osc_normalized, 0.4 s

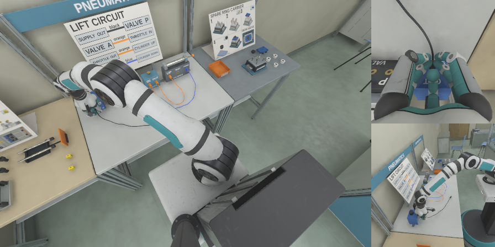R 686 340 57, 13 0 -99, 81 58 10, 17, tips 0 -20 147, 19 -7 147, 9 1 145, 12 -17 93, -5 -9 145. Base. Camera -4 154 772, 41 -26 -87, -53 -85 0

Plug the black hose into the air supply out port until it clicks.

[0.062, -0.003, 0.010, 0.000, 0.000, 0.000, 0.95, 0.000, 0.000, 0.000, 0.000, 0.000, 0.000, 0.000, -0.001, 0.000, 0.000, 0.000, 0.000, 0.000, 0.003, 0.003, 0.000, 0.000, 0.000]
